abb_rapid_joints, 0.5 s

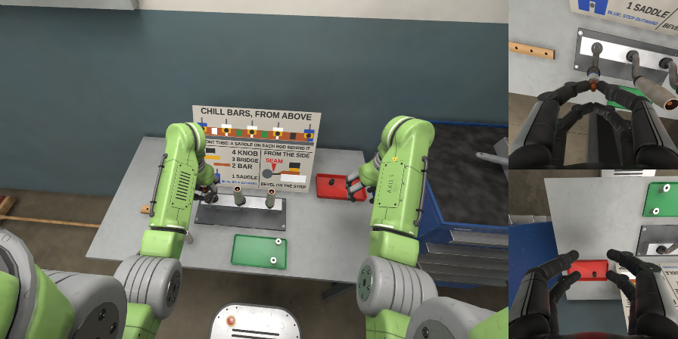R joints 13 -24 90 44 125 142 21, 473 -287 1024, 0 0 -100, -1 100 0, 40, tips 18 -28 147, 18 28 147, -18 28 146, -18 -28 146. L joints 0 -31 88 48 130 134 -130, 459 199 980, -1 1 -100, 16 -99 -1, 7, tips 19 11 144, 18 -12 144, -18 -4 142, -18 5 142. Torso joints 806. Base. Head 5 55. Camera 105 6 1642, 57 5 -82, 9 -100 0
T_ROB_R: MoveAbsJ [13.0,-23.5,90.2,43.6,124.6,142.0,21.0], vmax, fine, tool0;
T_ROB_R: g_MoveTo 40.1;
T_ROB_R: Set_thumb [18.4,-28.2,146.7];
T_ROB_R: Set_index [18.4,27.9,146.6];
T_ROB_R: Set_middle [-18.4,27.7,146.3];
T_ROB_R: Set_ring [-18.4,-28.4,146.2];
T_ROB_L: MoveAbsJ [0.1,-30.7,87.9,48.1,130.2,133.7,-130.2], vmax, fine, tool0;
T_ROB_L: g_MoveTo 6.9;
T_ROB_L: Set_thumb [18.6,11.4,144.4];
T_ROB_L: Set_index [18.4,-11.5,144.4];
T_ROB_L: Set_middle [-18.4,-4.2,142.2];
T_ROB_L: Set_ring [-18.4,5.0,142.2];
Set_torso [806.1];
Set_base [0.0,0.0,0.0];
Set_head [4.9,54.9];

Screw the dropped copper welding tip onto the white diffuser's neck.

T_ROB_R: MoveAbsJ [13.0,-23.4,90.2,43.5,124.6,142.0,21.0], vmax, fine, tool0;
T_ROB_R: Set_thumb [18.4,-28.3,146.7];
T_ROB_R: Set_index [18.4,28.0,146.5];
T_ROB_R: Set_middle [-18.4,27.8,146.2];
T_ROB_R: Set_ring [-18.4,-28.5,146.2];
T_ROB_L: MoveAbsJ [0.2,-30.8,88.4,47.2,130.6,133.0,-134.7], vmax, fine, tool0;
T_ROB_L: g_MoveTo 0.0;
T_ROB_L: Set_thumb [17.7,-17.3,126.6];
T_ROB_L: Set_index [20.4,29.5,114.3];
T_ROB_L: Set_middle [-18.4,30.5,116.3];
T_ROB_L: Set_ring [-18.4,-29.8,116.3];
Set_base [0.1,0.0,0.0];
Set_head [5.0,54.9];
